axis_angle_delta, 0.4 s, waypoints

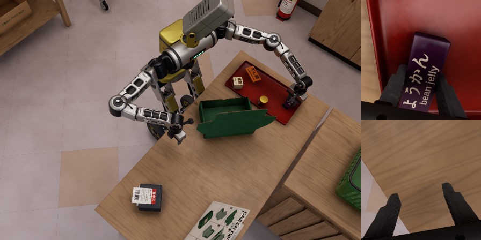R 336 -335 871, 0 0 -100, 100 0 0, 60. L 580 376 822, 0 0 -100, -100 4 0, 39. Base. Camera 817 -807 2448, -31 32 -90, 65 76 5

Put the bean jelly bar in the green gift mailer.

right position: 0.0 0.0 0.0
left position: 0.0 0.1 6.3; rotation: 0.36 -0.85 0.39 0.1; gripper: 3.0
base: 0.0 0.0 0.0
